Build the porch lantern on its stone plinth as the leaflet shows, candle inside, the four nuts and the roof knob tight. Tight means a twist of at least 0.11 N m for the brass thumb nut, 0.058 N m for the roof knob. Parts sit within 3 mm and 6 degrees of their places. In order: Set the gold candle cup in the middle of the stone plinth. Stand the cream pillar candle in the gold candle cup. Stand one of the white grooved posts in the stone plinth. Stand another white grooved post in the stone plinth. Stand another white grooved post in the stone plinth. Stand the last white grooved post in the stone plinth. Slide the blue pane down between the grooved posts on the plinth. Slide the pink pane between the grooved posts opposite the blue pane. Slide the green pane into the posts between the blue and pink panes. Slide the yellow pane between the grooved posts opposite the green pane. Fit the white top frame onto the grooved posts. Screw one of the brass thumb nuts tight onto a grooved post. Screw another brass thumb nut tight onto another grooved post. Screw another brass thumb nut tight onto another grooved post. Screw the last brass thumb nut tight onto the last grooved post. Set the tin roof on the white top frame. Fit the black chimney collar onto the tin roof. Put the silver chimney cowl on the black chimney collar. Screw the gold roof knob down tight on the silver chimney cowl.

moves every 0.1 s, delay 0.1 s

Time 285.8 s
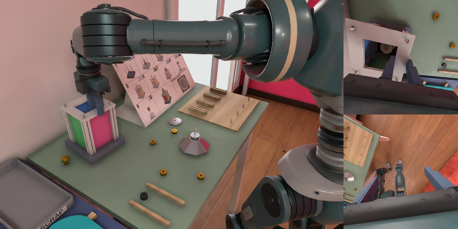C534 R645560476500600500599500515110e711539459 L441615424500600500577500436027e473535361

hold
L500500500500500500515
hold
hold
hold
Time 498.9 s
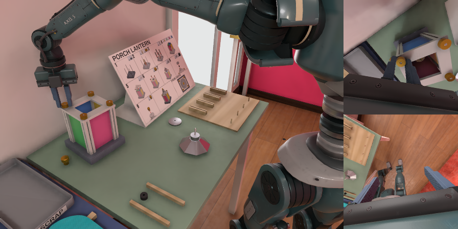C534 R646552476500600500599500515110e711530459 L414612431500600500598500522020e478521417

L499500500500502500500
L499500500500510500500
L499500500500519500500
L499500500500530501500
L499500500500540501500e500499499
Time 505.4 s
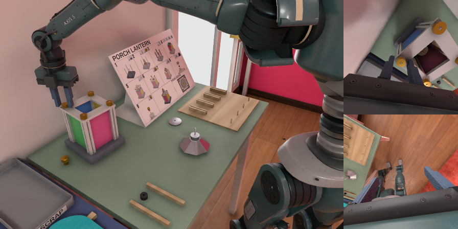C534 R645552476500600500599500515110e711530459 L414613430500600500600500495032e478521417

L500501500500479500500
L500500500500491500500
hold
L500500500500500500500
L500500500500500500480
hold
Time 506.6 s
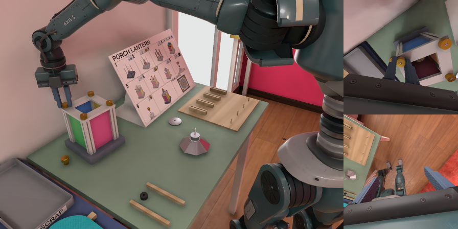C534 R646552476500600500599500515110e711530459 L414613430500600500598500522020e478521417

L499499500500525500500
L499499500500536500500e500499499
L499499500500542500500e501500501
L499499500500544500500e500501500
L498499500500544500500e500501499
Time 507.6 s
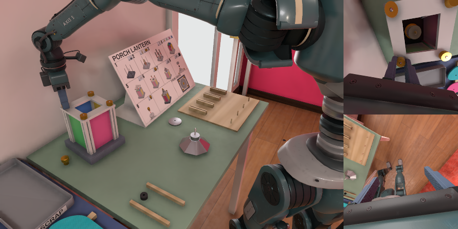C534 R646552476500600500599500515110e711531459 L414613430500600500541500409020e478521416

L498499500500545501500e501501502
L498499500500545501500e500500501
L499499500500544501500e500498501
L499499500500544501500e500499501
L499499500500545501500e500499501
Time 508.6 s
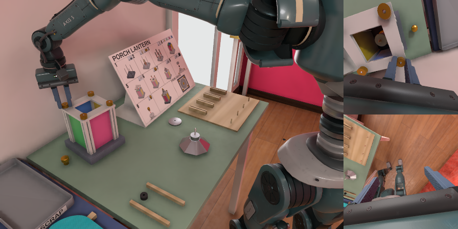C534 R646552476500600500599500515110e711530459 L414613430500600500405500470020e478521416

L499498501500543500500e501499501
L499498500500543500500e500499501
L499499500500544501500e500499500
L500499500500544501500e501499500
L500499501500544501500e501499501
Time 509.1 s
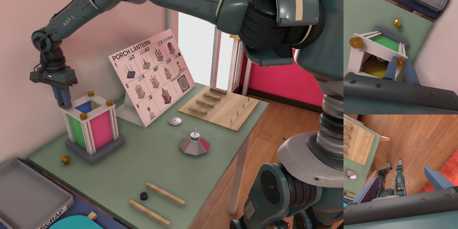C534 R645552476500600500599500515110e711530459 L414613430500600500414500551020e478521416

L500499500500543500500e499498499
L500499500500538500500e499499498
L499499500500530500500e500500500
L499498500500519500500e501500501
L500498501500508500500
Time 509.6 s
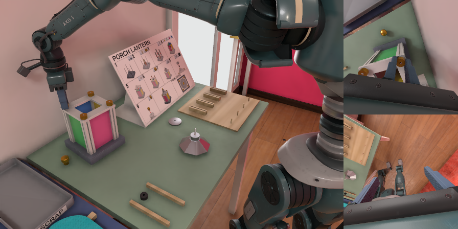C534 R645552476500600500599500515110e711530459 L414613431500600500472500596020e478521416

hold
hold
hold
L499498500501500500514
L499498500501500500512
L500499500
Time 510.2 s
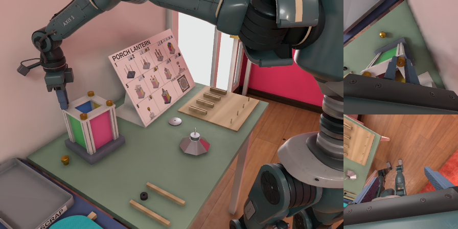C534 R645552476500600500599500515110e711530459 L414613431500600501479500598022e478521416

hold
L501501499499494500500
L501501499499483500500
L500500500500471500500
L499500500500459500500
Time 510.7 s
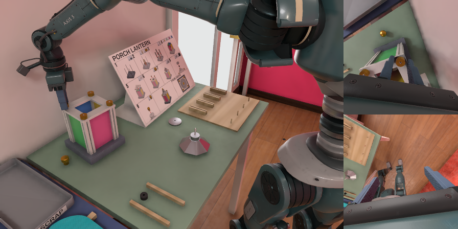C534 R645552476500600500599500515110e711530459 L414613431500600500467500594032e478521417

L500500500500451500500
L500500500500449500500
L500500501500449500500
L500500501500449500500
L500500500500449500500
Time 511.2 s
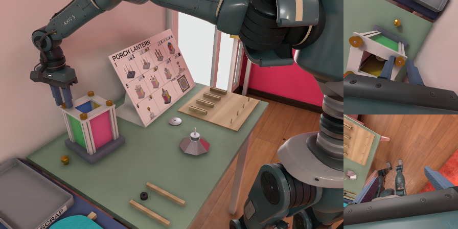C534 R646552476500600500599500515110e711530459 L414613431500600500406500533032e478521417

L500500500500449500500
L500500499500449500500
L500500499501449500500
L500500500501449500500
L500500500500450499500
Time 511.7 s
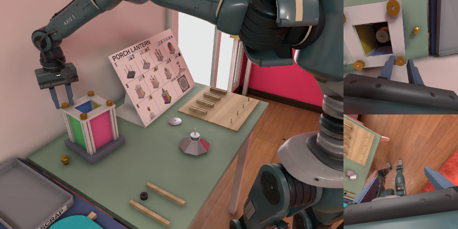C534 R645552476500600500599500515110e711530459 L414613430499600500420500440032e478521417

L500500500500450499500
L501500500500449500500
L500500500500449500500
L500500500500449500500
L500500500500449500500
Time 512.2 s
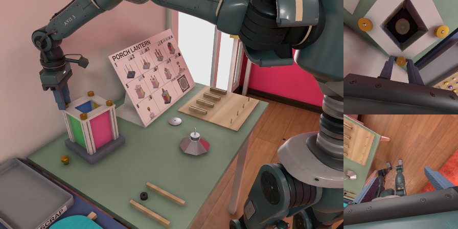C534 R646552476500600500599500515110e711530459 L414613430500600500505500400032e478521417

L500500500500449500500
L500500500500449500500
L500500500500449500500
L500500500500449500500
L500500500500449500500
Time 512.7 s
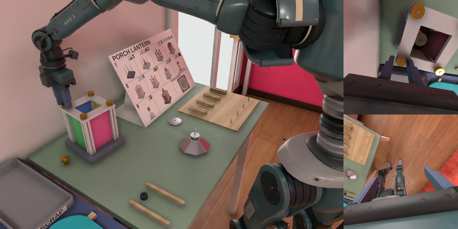C534 R645552476500600500599500515110e711530459 L414613430500600500586500449032e478521417

L500500500501455500500
L500500500501465500500
L500500500500478500500
L500500500500491500500
hold
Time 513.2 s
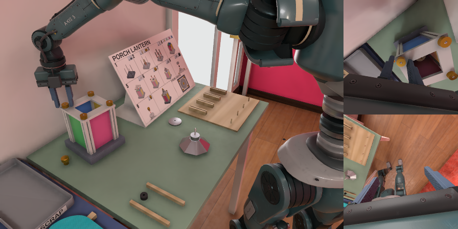C534 R645552476500600500599500515110e711530459 L414613430500600500598500520032e478521417

hold
L500500500500500500480
hold
hold
hold
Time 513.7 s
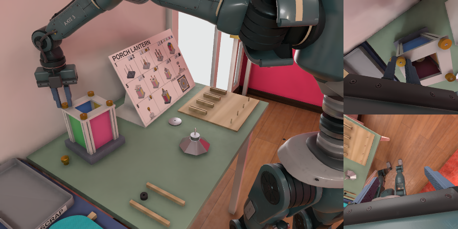C534 R646552476500600500599500515110e711530459 L414613430500600501598500522020e478521417

hold
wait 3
L499501500500508500500e498500495
L499501500500517500500
L499501500500525500500
L499501500500532500500e500501500
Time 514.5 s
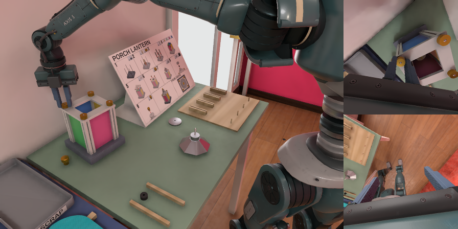C534 R646552476500600500599500515110e711530459 L414613430500600500600500510020e478521416

L499501500500535500500e501501502
L499501500500536501500
L499501500500536501500e500500499
L499501500500536500500e501502501
L499500500500536500500e500501502
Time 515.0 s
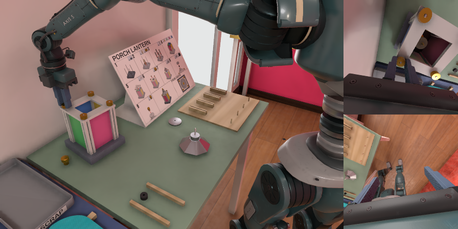C534 R646552476500600500599500515110e711530459 L414613430500600500585500447020e478521416

L499500500500536501500e500499501
L499500500500536501500e501500501
L499500500500536500500e500501501
L499500500500536500500e500500501
L499500500500535501500e500499501
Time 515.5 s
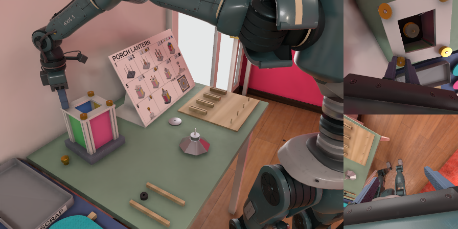C534 R646552476500600500599500515110e711530459 L414613430500600500533500405020e478521416

L499500500500528501500e500500499
L499500500500520501500
L499500500500511500500
L499500500500504500500
hold
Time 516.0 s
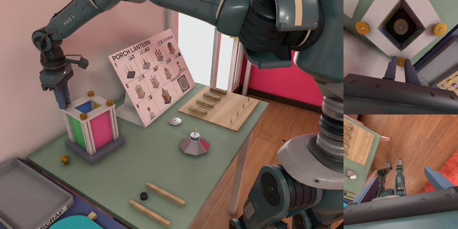C534 R646552476500600500599500515110e711531460 L414613430500600500488500401020e478521416

hold
L499500500500510501500
L499500500500520501500e500500502
L499500500500523500500e500501502
L499500500500523500500e499501500
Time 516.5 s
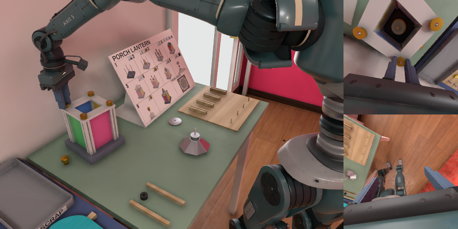C534 R646552476500600500599500515110e711531460 L414613430500600500473500404020e478520416

L499500500500523500500e500501501
L499500500500521501500
L499500500500514501500
hold
hold
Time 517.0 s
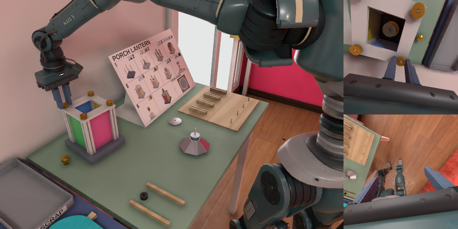C534 R645552476500600500599500515110e711530459 L414613430499600500440500420020e478520416

L500500500500509500500
L500500500500516500500e500501501
L500500500500518500500e501501501
L500500499499517500500e500501501
L500500499499511500500e500501501
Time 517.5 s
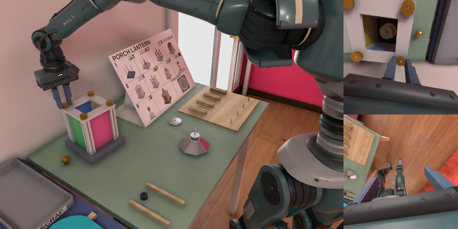C534 R646552476500600500599500515110e711531459 L414613430500600501426500433021e478521416

L500500499500504500500e500500501
hold
hold
L500500499500500500515
hold
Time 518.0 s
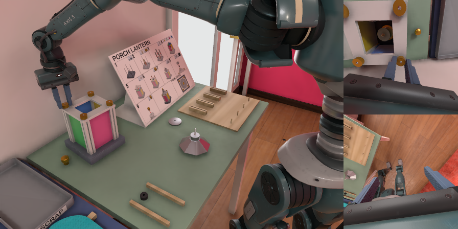C534 R645552476500600500599500515110e711530459 L414613430500600501420500441021e478521416

L500500500
hold
hold
hold
hold
L500498500
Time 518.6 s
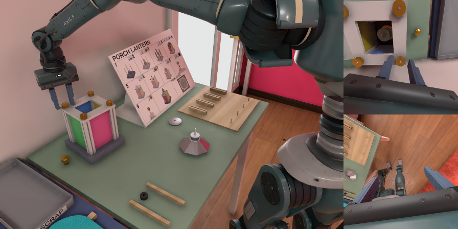C534 R645552476500600500599500515110e711530459 L414613430500600500420500441036e478521416

L500496500
L500493500e503497505
L500490500
L501488499
L502487498500498500500
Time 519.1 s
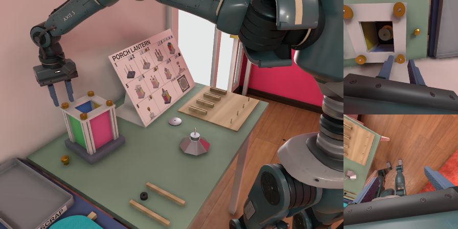C534 R646552476500600500599500515110e711530459 L414609430500600501420500441036e479519417

L510484496500494500500
L519480493500489500500
L526479490500484500500
L530482487499482500504
L531489487499483499500
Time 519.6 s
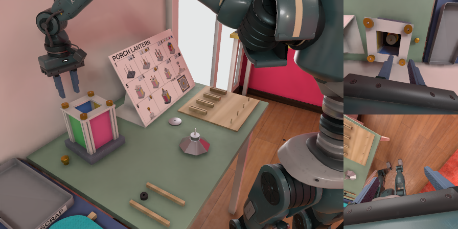C534 R646552476500600500599500515110e711530459 L423599426499600501433500426036e485505419

L530494488500485499503
L530497489500486500500
L532498489500486500506e515480500
L533499489500486499500e510477486
L532499491500487499503e506476475
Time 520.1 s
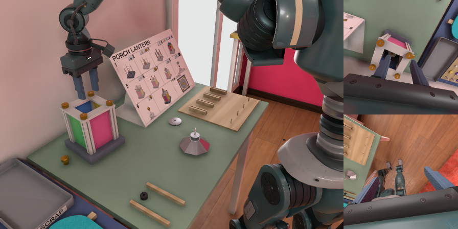C534 R646552476500600500599500515110e711530459 L441596420499600501457500410047e495491420

L526500493500490499500e504481476
L517500496500494500500e502489484
L509501498499497500500e501495492
Le500499498
L500500500
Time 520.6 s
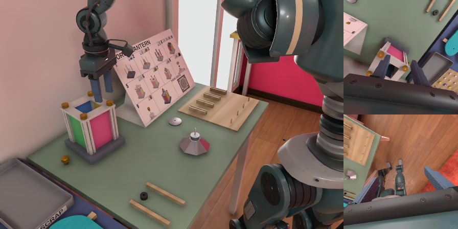C534 R646552476500600500599500515110e711530459 L451596417499600500470500405050e497482410

hold
L501500499500499500500
L506503498500496500500
L512507497500493500500
L518511495500489500500e499499497
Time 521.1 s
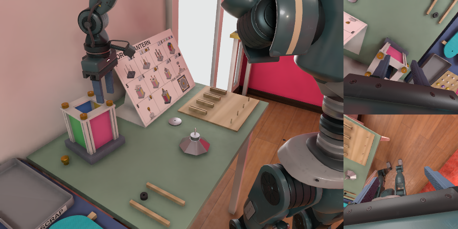C534 R645552476500600500599500515110e711530459 L453597416500600500474500404050e497482410

L523514494500486500500e498499495
L525515494501485500500
L524514494500486500500
L519510495500489499500
L513507496500492500500
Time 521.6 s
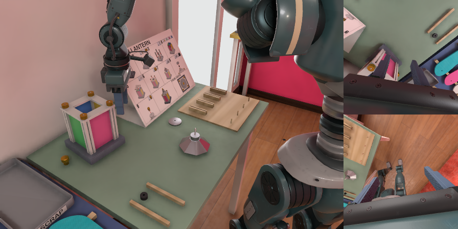C534 R646552476500600500599500515110e711530459 L465605413500600500499500400050e497482410

L506504497500496500500
hold
hold
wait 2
L499501500501498501500
L498503501504494502500
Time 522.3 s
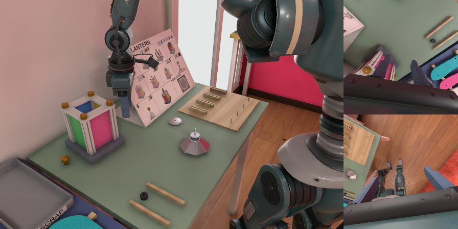C534 R645552476500600500599500515110e711530459 L467606412500600500504500400050e496482410

L496506502506490502500
L495508502507486503500
L495510502509482504500
L497513502510479504500
L500516502510476503500
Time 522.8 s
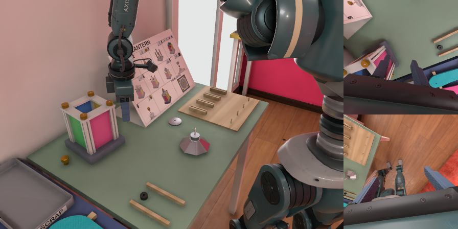C534 R645552476500600500599500515110e711530459 L465610413493599511526513404050e491484400

L505520503509474502500
L512522504507474500500
L519524505506474498500
L527524508504474496500e481540470
L535524511502475494500e483545477
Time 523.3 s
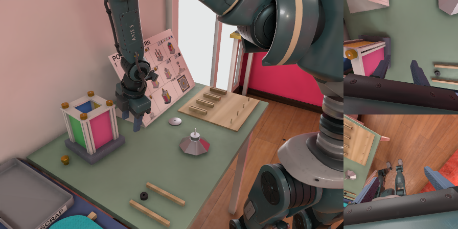C534 R645552476500600500599500515110e711530459 L470621415483596520567526431050e479498378

L541521513499479493500e486547484
L547516515497483492500e488548491
L549511515496487492500e490546499
L549506515495490492500e492544506
L546501514495493493500e495539511
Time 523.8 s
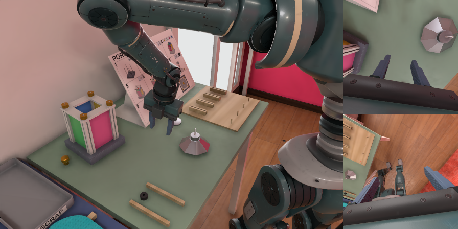C534 R646552476500600500599500515110e711531460 L494631423490599513591514461050e471524371

L542497513495496495500
L537494510495499496500
L530493508495500497500
R500500500 L522494505496501498500e500516515
L516494503
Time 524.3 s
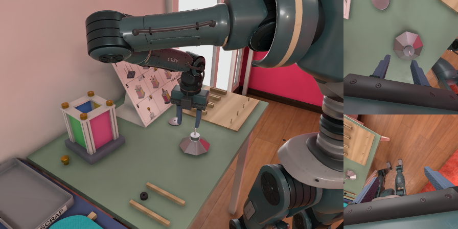C534 R646552476500600500599500515110e711530459 L516629429499600502594502467050e470542378

L509495503499500500500
L505499500
hold
hold
L499503500
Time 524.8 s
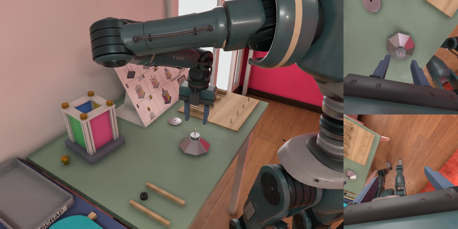C534 R645552476500600500599500515110e711531459 L521628430500600500594500466050e470545382

L499507500
L500511500
L500513500
L500514500
L500513500
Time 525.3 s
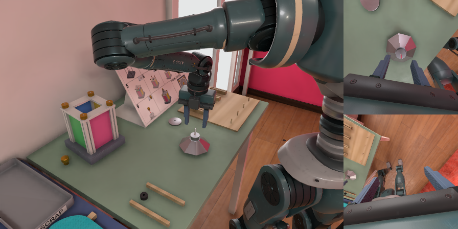C534 R645552476500600500599500515110e711531459 L521632430500600500594500466050e470547383

L500512500
L500512499
L500511499
L500510500500501500503
L500508501
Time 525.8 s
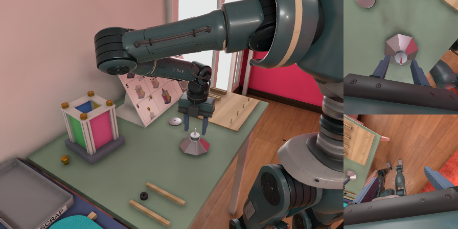C534 R646552476500600500599500515110e711531459 L521639430500600500594500466050e471550384

L500507500500500500494
L500507500
L500507500500500500493
L500506500
L500505500
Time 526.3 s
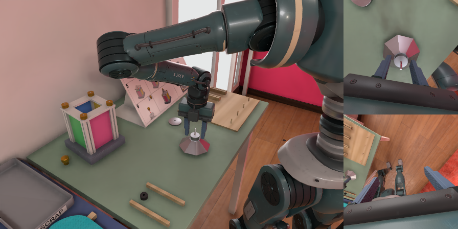C534 R646552476500600500599500515110e711531459 L521643430500600500594500466046e471553385

L500504500
L500503500
hold
hold
hold
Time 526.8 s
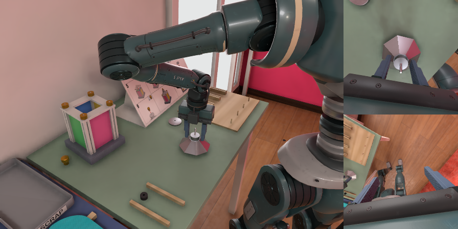C534 R646552476500600500599500515110e711531459 L521645430500600500594500465046e472554386

L500500500500500500474
hold
hold
hold
hold
hold
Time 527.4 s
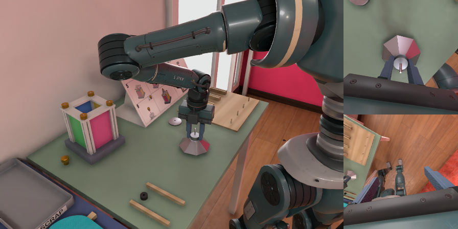C534 R646552476500600500599500515110e711531459 L521645430500600500594500465031e472554386

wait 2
L500497500
L499494500
L499491500500499500500
L499489500
L498487500500499500500
L496485500
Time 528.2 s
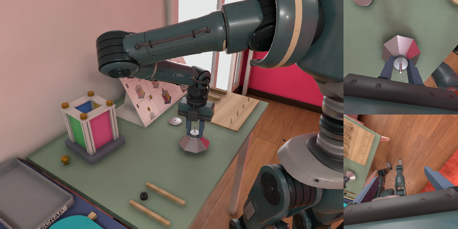C534 R645552476500600500599500515110e711531459 L520642430500600500594500466031e471552385

L493482500500499500500
L490480500500498500500
L486478500500497500500
L481475500500496500500
L478473500500496500500
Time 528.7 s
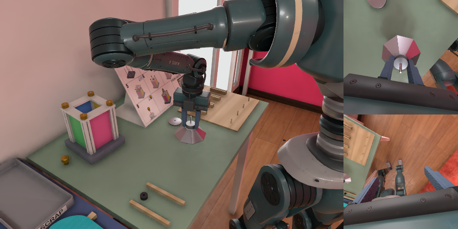C534 R645552476500600500599500515110e711531459 L515631430500600500595500470031e470543380

L475473500500496500500
L473473500500495500500
L472473499500495500500
L472474499500496500500
L472476500500495500500
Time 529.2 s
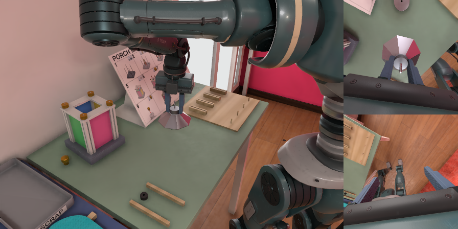C534 R645552476500600500599500515110e711531459 L501616429500600500598500478031e471528369

L473479500500495500500
L473481501500496500500
L471481501500496500500
L469481501500495501500
L468482502500495501500
